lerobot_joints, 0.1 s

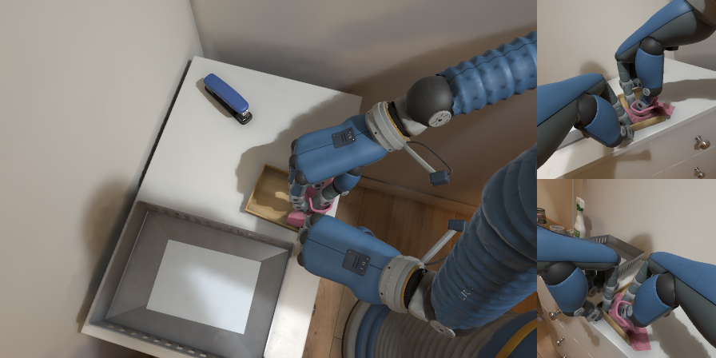R joints 91 7 63 83 -69 -16 1, 599 243 51, -18 26 -95, 44 88 16, 0, tips 25 63 197, 31 89 199, 11 72 101, -18 69 91. L joints 119 -11 12 136 40 68 27, 538 252 31, 32 -4 -95, -72 -66 -21, 0, tips 26 -62 198, 30 -88 200, 11 -72 102, -19 -69 90. Torso joints 305. Camera 469 417 817, 27 -15 -95, -49 -87 0
{"right_j1.pos": 90.9, "right_j2.pos": 7.3, "right_j3.pos": 63.2, "right_j4.pos": 83.0, "right_j5.pos": -69.1, "right_j6.pos": -15.6, "right_j7.pos": 1.3, "right_grip.pos": 0, "right_thumb_x.pos": 25.2, "right_thumb_y.pos": 63.1, "right_thumb_z.pos": 196.5, "right_index_x.pos": 30.8, "right_index_y.pos": 88.9, "right_index_z.pos": 198.7, "right_middle_x.pos": 11.2, "right_middle_y.pos": 72.2, "right_middle_z.pos": 101.5, "right_ring_x.pos": -18.5, "right_ring_y.pos": 68.7, "right_ring_z.pos": 90.6, "left_j1.pos": 119.3, "left_j2.pos": -10.9, "left_j3.pos": 11.9, "left_j4.pos": 136.0, "left_j5.pos": 39.8, "left_j6.pos": 67.7, "left_j7.pos": 26.8, "left_grip.pos": 0, "left_thumb_x.pos": 26.4, "left_thumb_y.pos": -61.8, "left_thumb_z.pos": 197.7, "left_index_x.pos": 30.1, "left_index_y.pos": -87.8, "left_index_z.pos": 200.0, "left_middle_x.pos": 11.0, "left_middle_y.pos": -71.7, "left_middle_z.pos": 101.6, "left_ring_x.pos": -18.6, "left_ring_y.pos": -68.9, "left_ring_z.pos": 90.4, "t1.pos": 305.3}

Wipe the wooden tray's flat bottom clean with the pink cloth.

{"right_j1.pos": 90.9, "right_j2.pos": 7.3, "right_j3.pos": 63.2, "right_j4.pos": 83.0, "right_j5.pos": -69.1, "right_j6.pos": -15.6, "right_j7.pos": 1.3, "right_grip.pos": 0, "right_thumb_x.pos": 28.0, "right_thumb_y.pos": 71.7, "right_thumb_z.pos": 194.0, "right_index_x.pos": 31.9, "right_index_y.pos": 81.0, "right_index_z.pos": 196.0, "right_middle_x.pos": 11.2, "right_middle_y.pos": 72.3, "right_middle_z.pos": 101.5, "right_ring_x.pos": -18.4, "right_ring_y.pos": 68.8, "right_ring_z.pos": 90.5, "left_j1.pos": 119.3, "left_j2.pos": -10.9, "left_j3.pos": 11.9, "left_j4.pos": 136.0, "left_j5.pos": 39.8, "left_j6.pos": 67.8, "left_j7.pos": 26.8, "left_grip.pos": 0, "left_thumb_x.pos": 27.5, "left_thumb_y.pos": -70.6, "left_thumb_z.pos": 195.0, "left_index_x.pos": 31.1, "left_index_y.pos": -80.0, "left_index_z.pos": 198.0, "left_middle_x.pos": 11.0, "left_middle_y.pos": -71.7, "left_middle_z.pos": 101.4, "left_ring_x.pos": -18.6, "left_ring_y.pos": -68.9, "left_ring_z.pos": 90.3, "t1.pos": 305.3}
